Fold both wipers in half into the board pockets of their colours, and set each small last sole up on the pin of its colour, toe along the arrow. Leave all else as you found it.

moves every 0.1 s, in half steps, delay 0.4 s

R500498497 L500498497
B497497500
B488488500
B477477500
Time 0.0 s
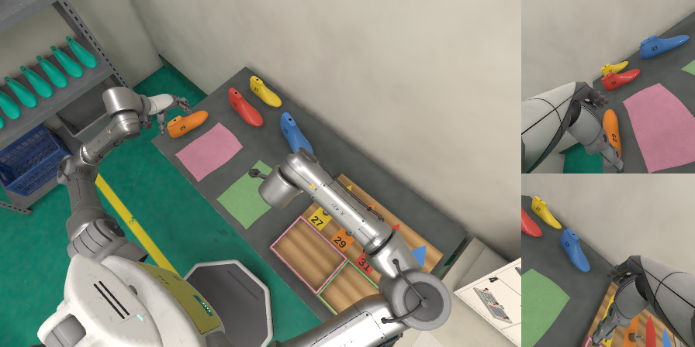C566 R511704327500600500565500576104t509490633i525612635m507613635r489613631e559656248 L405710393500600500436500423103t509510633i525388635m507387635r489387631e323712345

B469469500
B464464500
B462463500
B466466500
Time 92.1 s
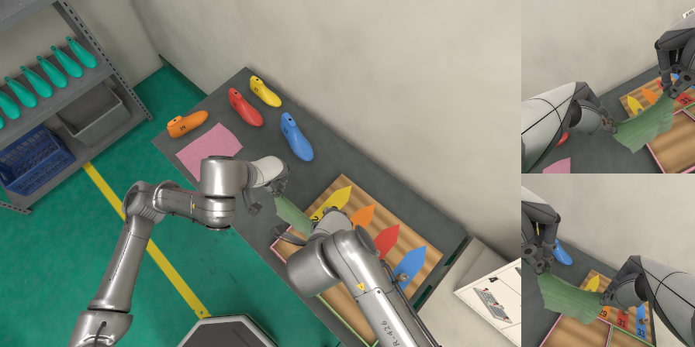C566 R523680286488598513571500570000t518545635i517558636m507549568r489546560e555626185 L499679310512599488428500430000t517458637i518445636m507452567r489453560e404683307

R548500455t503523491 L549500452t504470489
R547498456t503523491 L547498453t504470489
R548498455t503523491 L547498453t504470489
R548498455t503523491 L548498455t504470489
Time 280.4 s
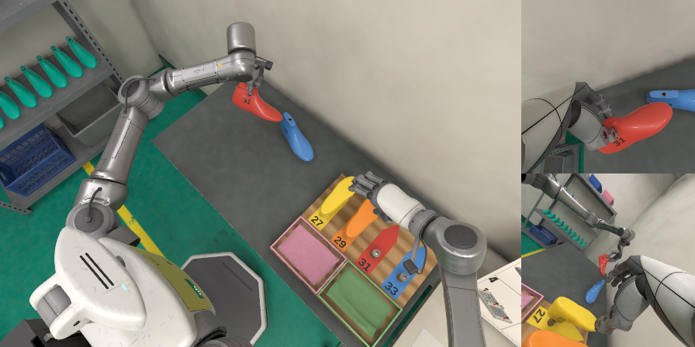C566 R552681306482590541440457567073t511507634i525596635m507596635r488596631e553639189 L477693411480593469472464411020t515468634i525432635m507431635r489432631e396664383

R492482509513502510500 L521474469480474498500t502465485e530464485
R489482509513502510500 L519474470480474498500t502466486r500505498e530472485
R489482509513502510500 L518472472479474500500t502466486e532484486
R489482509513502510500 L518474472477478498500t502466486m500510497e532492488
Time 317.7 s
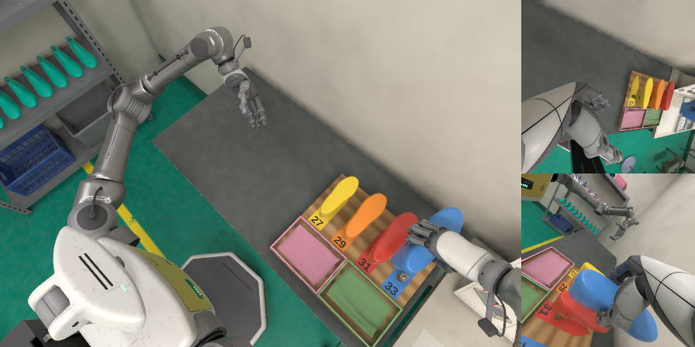C566 R585686272498598520433483573048t513516634i526579635m507582635r489584631e550637181 L477677371520522405466410472087t510501634i525397636m507398635r489397631e378676386

R505540493492498494500t500522496 L466498503516508497500i500498500m500497500r500497500
R502538496495500494500t500522496 L466500500513508497500t500503500i500497500m500497500r500497500
R497534497t500522496 L466498500513508497500m500497500r500497500
R497532500t500522496i498490498 L466498500513508497500t500503500i500498500m499497500r500497500
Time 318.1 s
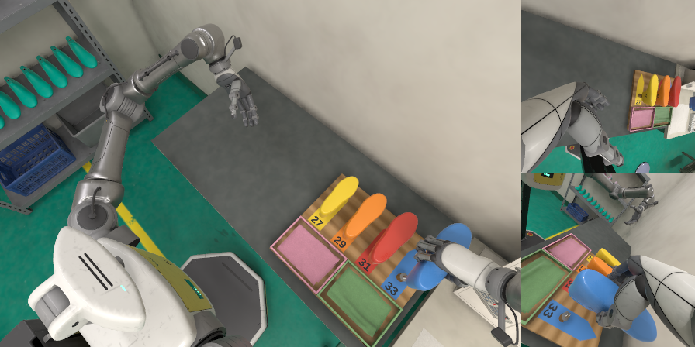C566 R591695266505600508430498572048t513516634i526579635m507582635r489584631e551638183 L470678372515532407463414464095t510504634i524393636m507394635r489393631e373675386

R497532500t500522496 L466498500515508495500i500498500
R496530501t500522496 L467498502513508497500t500502499i500498499m500498500r500498500
R496522501t500522496 L473498502512506498500r500498500
R497514500t500522496 L482498500507504499500t500501500
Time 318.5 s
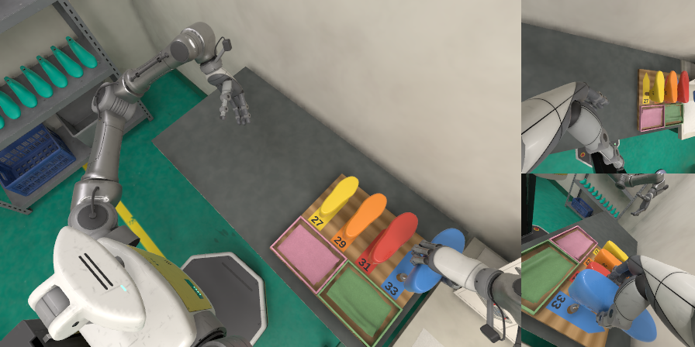C566 R591704265508600505430502572048t513516634i525579635m507582635r489584631e552640184 L463678372511541410458419458102t509508634i525390636m507390636r488389631e367673385

R496504498t500522496 L489498499m500499500
R496498498t500522496 L494498500502502499500
Rt500522496
R497494500t500522496
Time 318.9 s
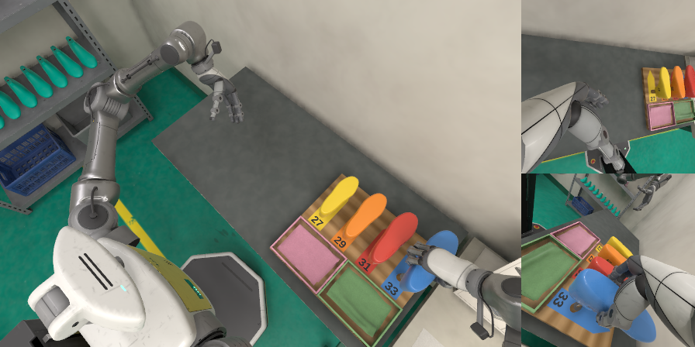C566 R591710265508600505430502572049t513516634i525580635m506582635r489584631e553641184 L458678372508549413455424453103t509510633i525388635m507388636r488387631e363672385

Rt500522496
Rt500522496
R497492500t500522496
Rt500522496
R497492500t500522496
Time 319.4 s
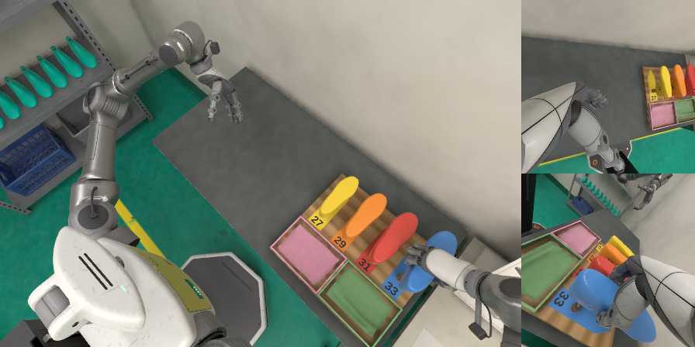C566 R591711265508600505430502572049t513516634i525580635m506582635r489584631e553642184 L458678372507549413454424453103t509510633i525388635m507387636r488387631e363672385

Rt500522496
Rt500522496
Rt500522496
R496496498t500522496
R496498498503498497500t500522496
